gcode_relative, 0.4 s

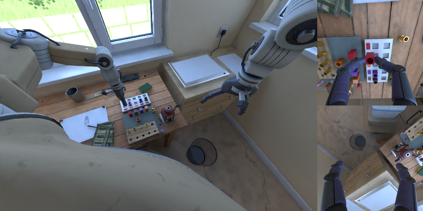R 390 -123 298, 0 0 -100, 0 100 0, 126, tips 0 -74 146, 0 74 147. L 360 379 99, 0 0 -100, 72 70 0, 15, tips 0 16 145, 0 -16 146. Base. Camera 83 28 664, 50 20 -84, 37 -93 0

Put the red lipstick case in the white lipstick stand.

T2 G91 G1 X3.6 Y19.9 Z-27.9 A0.0 B0.0 C0.0 S0.5
